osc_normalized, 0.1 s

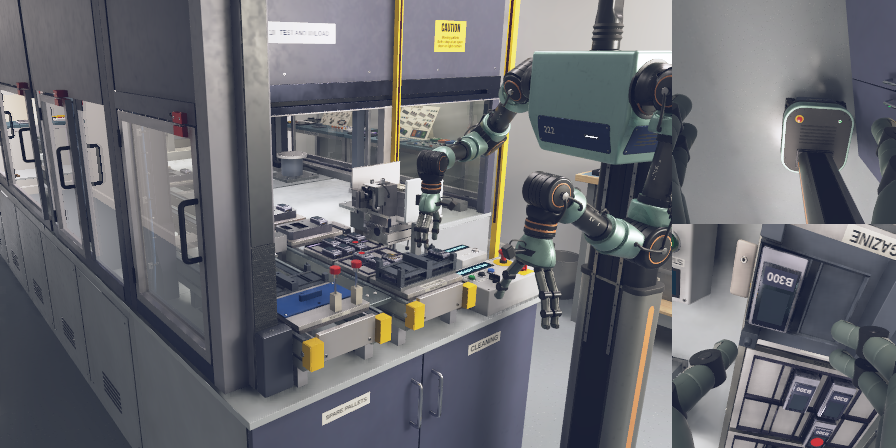R 286 -358 254, 0 0 -100, 83 56 0, 68, tips 0 -43 145, 12 42 147, -12 42 146. L 428 230 310, 13 1 -99, 2 -100 0, 126, tips 0 75 145, 12 -74 147, -12 -74 147. Base. Camera 1183 1061 798, -37 -88 -29, -92 39 0

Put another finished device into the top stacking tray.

[0.032, -0.035, -0.003, 0.000, 0.002, 0.105, -0.09, 0.000, 0.000, 0.000, 0.000, 0.000, 0.000, 0.000, 0.000, 0.000, 0.000, 0.000, 0.000, 0.000, 0.000, 0.000, -1.00, 0.000, 0.000, 0.000, 0.000, 0.000, 0.000, 0.000, 0.000, 0.000, 0.000, 0.000, 0.000]
